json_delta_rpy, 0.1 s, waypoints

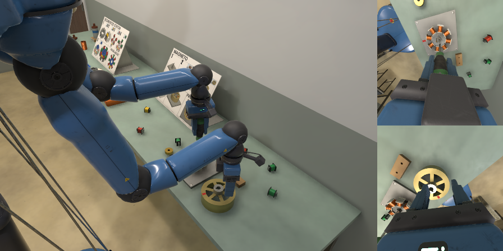R 474 -362 113, 0 -1 -100, -77 -63 1, 55. L 555 -170 205, 0 0 -100, 80 -60 1, 30. Base. Camera -109 -683 836, 62 53 -59, 65 -76 1

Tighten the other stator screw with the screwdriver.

{"right": {"position": {"x": 0.4, "y": 0.3, "z": 0.1}, "rotation": {"roll": 0.4, "pitch": 0.1, "yaw": -0.6}}, "left": {"position": {"x": 0.4, "y": -2.0, "z": -4.4}, "rotation": {"roll": 0.2, "pitch": 0.4, "yaw": -39.4}, "grip": 0.00}, "base": {"forward": 0.2, "left": 0.0, "turn_left": 0.0}}
